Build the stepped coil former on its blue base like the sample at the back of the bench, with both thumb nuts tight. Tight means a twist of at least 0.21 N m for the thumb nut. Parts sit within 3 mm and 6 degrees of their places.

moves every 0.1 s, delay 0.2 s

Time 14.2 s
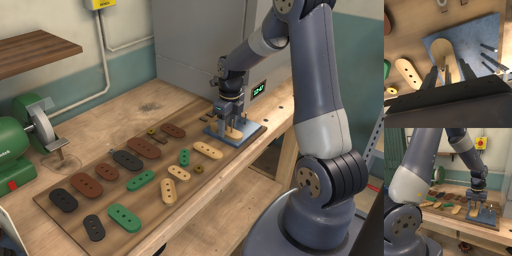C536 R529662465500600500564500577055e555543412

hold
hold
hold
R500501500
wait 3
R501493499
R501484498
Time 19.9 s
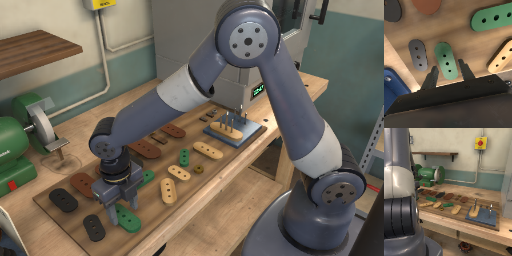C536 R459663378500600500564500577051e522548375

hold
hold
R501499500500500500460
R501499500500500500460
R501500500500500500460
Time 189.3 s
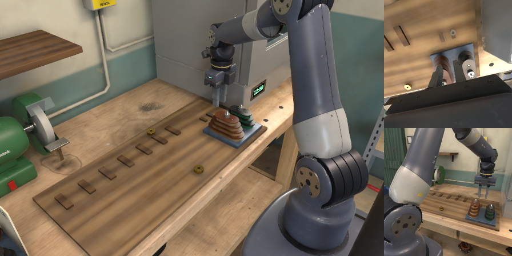C536 R522646482500600499563500577027e553545416

R492523522
R496517512
R498511505
R500504501
hold
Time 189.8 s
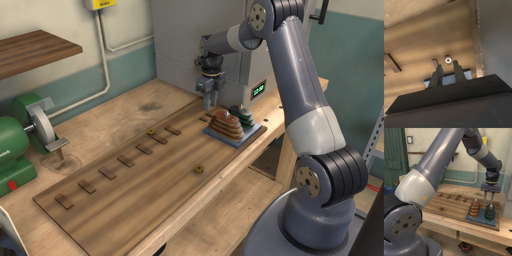C536 R516659497500600500564500577027e547557431

hold
hold
R501504499
R501508500
R500510500
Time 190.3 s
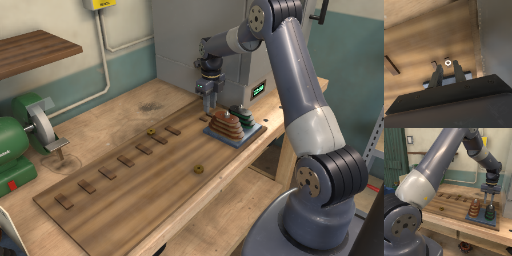C536 R516660497500600500564500577027e547558431

R500509499
R501507499
R501504500
hold
R500500499
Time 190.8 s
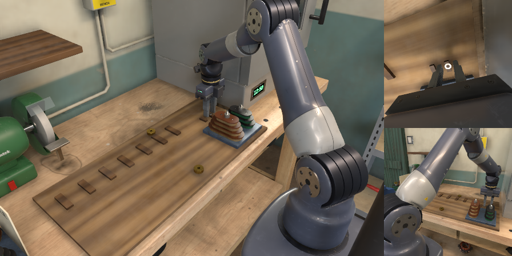C536 R516665497500600500564500577027e546559433

R500500499500500500473
hold
hold
hold
hold
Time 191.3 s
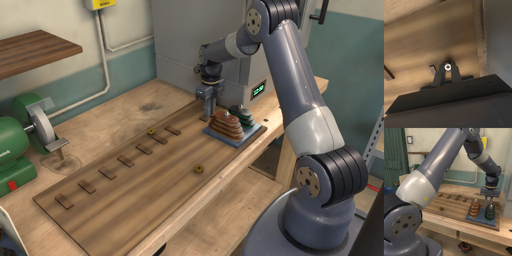C536 R516666497500600500564500577015e546560433

hold
R501493499
R502485497
R505476489
R509469480
R513464471
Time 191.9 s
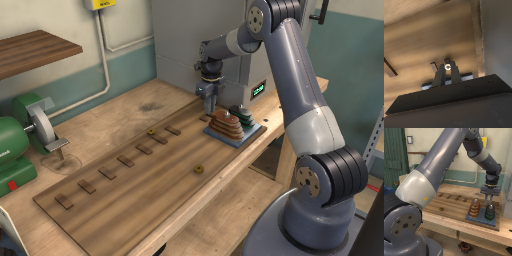C536 R516662496500600500564500577015e546558432

R515463465
R515464462
R515469461
R515479462
R513490467
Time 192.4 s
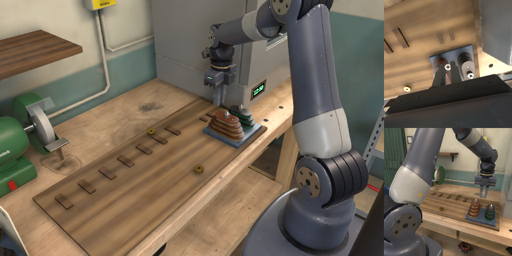C536 R523643479500600501564499577015e554544414

R509498477
R506502486
R503504494
R501504499
R500503500
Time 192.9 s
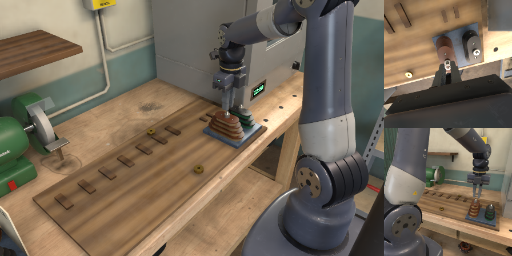C536 R528640466500600500564500577015e560537401

R500502500
hold
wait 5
R500501499
R500502499
R500503499
